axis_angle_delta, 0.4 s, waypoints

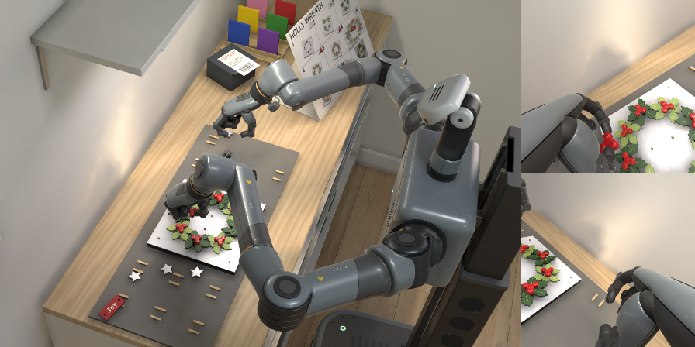R 576 -193 131, -3 17 -98, 99 15 0, 18, tips 17 22 108, 26 70 109, 6 44 75, -13 40 67. L 598 108 133, -20 -7 -98, -98 1 20, 9, tips 17 -28 107, 25 -62 109, 6 -45 63, -14 -43 57. Base. Camera 241 1154 1486, 12 -67 -73, -96 -26 7

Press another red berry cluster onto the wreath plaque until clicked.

right position: -0.1 -1.8 -0.3; rotation: -0.96 -0.18 0.23 10.2; gripper: 1.9; thumb: 0.0 0.0 0.0; index: 0.0 -0.1 0.0; middle: 0.0 0.0 0.0; ring: 0.0 0.0 -0.1
left position: 0.1 1.0 -0.5; rotation: 0.18 -0.73 -0.66 16.4; gripper: 0.0; thumb: 0.1 -0.4 -0.2; index: 0.0 0.7 -0.3; middle: 0.0 0.0 0.0; ring: 0.0 0.0 0.1
base: 0.0 0.0 0.0
